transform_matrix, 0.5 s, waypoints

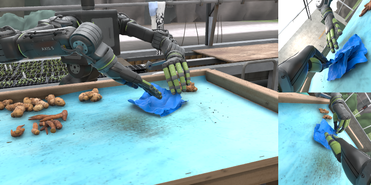R 483 -424 929, 5 -7 -100, 49 87 -4, 29, tips 56 104 74, 26 141 99, 5 154 102, -17 141 102, -40 123 85. L 579 -290 948, 43 -53 -73, -7 79 -61, 0, tips 14 -39 125, 21 -51 126, 4 -48 126, -12 -47 121, -28 -49 109. Camera 843 -971 1181, -48 82 -31, 87 49 -5
right matrix: -0.870 0.491 0.048 0.483 0.487 0.871 -0.070 -0.424 -0.076 -0.037 -0.996 0.929; gripper: 0.029; thumb: 0.056 0.104 0.074; index: 0.026 0.141 0.099; middle: 0.005 0.154 0.102; ring: -0.017 0.141 0.102; little: -0.040 0.123 0.085
left matrix: -0.899 -0.071 0.432 0.579 -0.317 0.788 -0.528 -0.290 -0.303 -0.612 -0.731 0.948; gripper: 0.000; thumb: 0.014 -0.039 0.125; index: 0.021 -0.051 0.126; middle: 0.004 -0.048 0.126; ring: -0.012 -0.047 0.121; little: -0.028 -0.049 0.109

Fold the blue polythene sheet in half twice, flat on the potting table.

right matrix: -0.871 0.490 0.045 0.472 0.486 0.871 -0.068 -0.409 -0.072 -0.037 -0.997 0.906; index: 0.026 0.142 0.099; ring: -0.018 0.144 0.099
left matrix: -0.899 -0.072 0.431 0.580 -0.317 0.787 -0.529 -0.289 -0.301 -0.612 -0.731 0.944; thumb: 0.015 -0.046 0.124; index: 0.021 -0.047 0.124; middle: 0.004 -0.046 0.125; ring: -0.013 -0.047 0.121; little: -0.027 -0.050 0.109
